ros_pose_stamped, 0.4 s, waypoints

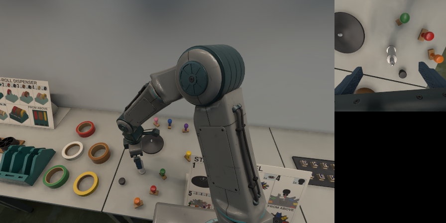R 353 331 170, 0 -1 -100, -95 -31 1, 110. Base. Camera 5 161 813, 70 8 -71, 12 -99 0
pose: {position: {x: 0.3532, y: 0.3307, z: 0.1695}, orientation: {x: 0.810, y: -0.586, z: 0.001, w: 0.005}}
gripper: {position: 0.1100}
base: {forward: 0.0000, left: 0.0000, turn_left: 0.000}

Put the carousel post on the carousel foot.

pose: {position: {x: 0.3524, y: 0.3336, z: 0.1621}, orientation: {x: 0.810, y: -0.586, z: 0.000, w: 0.003}}
base: {forward: 0.0001, left: 0.0000, turn_left: -0.001}
